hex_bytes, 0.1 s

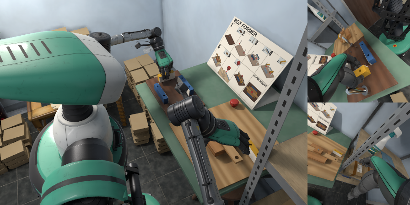R 136 602 409, 0 100 0, 98 0 20, 96, tips 15 -12 123, 21 106 124, 4 106 125, -13 107 122, -28 104 102. L -18 870 1064, 3 100 -1, -40 2 91, 20, tips 15 -31 124, 23 -66 125, 6 -66 125, -10 -43 56, -22 -42 51. Base. Camera 1743, -6 71 70, 100 8 0

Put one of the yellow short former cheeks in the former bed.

8008008008008008000008008008008008008008008008008008008008008008008017FE83C800800800F0B800800800800800800800800800800800800800800800800800800
